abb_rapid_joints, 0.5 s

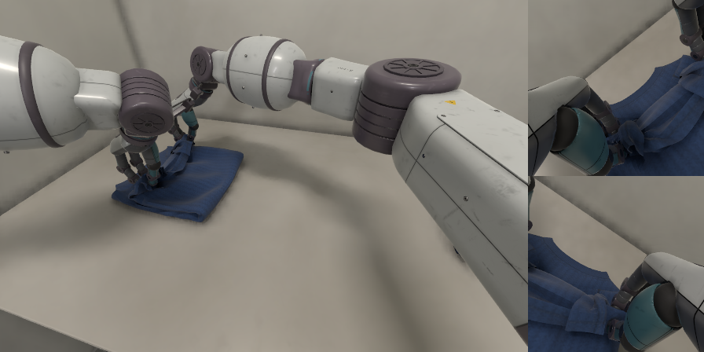R joints 129 3 -94 58 110 -54 -26, 872 252 887, 0 0 -100, 26 97 0, 1, tips 22 50 151, 30 73 154, 6 70 153. L joints 149 53 -116 121 71 -102 132, 677 298 886, 0 0 -100, -39 -92 0, 4, tips 23 -49 151, 30 -73 154, 6 -74 154. Torso joints 287. Base. Head 0 40. Camera 261 0 1245, 77 0 -64, 0 -100 0
T_ROB_R: MoveAbsJ [129.2,3.2,-94.3,57.5,110.5,-54.4,-26.1], vmax, fine, tool0;
T_ROB_R: g_MoveTo 0.8;
T_ROB_R: Set_thumb [22.2,50.2,151.3];
T_ROB_R: Set_index [29.7,73.0,154.3];
T_ROB_R: Set_middle [5.9,69.6,152.9];
T_ROB_L: MoveAbsJ [149.2,52.6,-116.1,121.1,71.2,-102.0,131.8], vmax, fine, tool0;
T_ROB_L: g_MoveTo 3.9;
T_ROB_L: Set_thumb [23.1,-49.4,151.3];
T_ROB_L: Set_index [30.4,-73.4,153.9];
T_ROB_L: Set_middle [6.0,-74.0,153.9];
Set_torso [286.5];
Set_base [0.0,0.0,0.0];
Set_head [0.1,40.0];

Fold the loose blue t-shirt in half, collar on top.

T_ROB_R: MoveAbsJ [128.8,4.1,-94.3,58.6,110.1,-54.1,-26.0], vmax, fine, tool0;
T_ROB_R: g_MoveTo 0.5;
T_ROB_R: Set_thumb [24.4,68.2,144.1];
T_ROB_R: Set_index [29.2,57.3,148.3];
T_ROB_R: Set_middle [6.2,65.6,151.0];
T_ROB_L: MoveAbsJ [148.4,52.0,-116.0,121.4,71.0,-102.0,132.8], vmax, fine, tool0;
T_ROB_L: g_MoveTo 0.0;
T_ROB_L: Set_thumb [23.9,-67.5,144.2];
T_ROB_L: Set_index [29.7,-59.5,148.9];
T_ROB_L: Set_middle [6.3,-67.5,151.4];
